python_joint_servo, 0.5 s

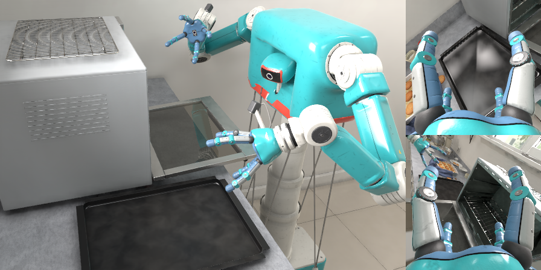R joints 36 46 -18 143 51 -50 133, 395 -82 334, 55 83 -7, 79 -54 -29, 126, tips 0 -73 123, 72 0 123, 0 72 123, -72 0 123. L joints 3 49 24 124 -112 69 -73, 461 416 203, 82 -34 -47, -18 -92 34, 126, tips 0 73 123, 73 0 123, 0 -73 123, -73 0 123. Torso joints 505. Camera 752 1063 672, -30 -81 -50, -94 33 3
right.servo_j([0.635, 0.799, -0.309, 2.500, 0.898, -0.866, 2.322])
right.gripper.move(0.126)
right.move_thumb(0.000, -0.073, 0.123)
right.move_index(0.072, 0.000, 0.123)
right.move_middle(0.000, 0.072, 0.123)
right.move_ring(-0.072, 0.000, 0.123)
left.servo_j([0.045, 0.854, 0.421, 2.163, -1.947, 1.199, -1.270])
left.gripper.move(0.126)
left.move_thumb(0.000, 0.073, 0.123)
left.move_index(0.073, 0.000, 0.123)
left.move_middle(0.000, -0.073, 0.123)
left.move_ring(-0.073, 0.000, 0.123)
torso.move(0.505)

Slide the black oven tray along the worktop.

left.servo_j([0.159, 0.838, 0.232, 2.148, -2.236, 1.379, -0.863])
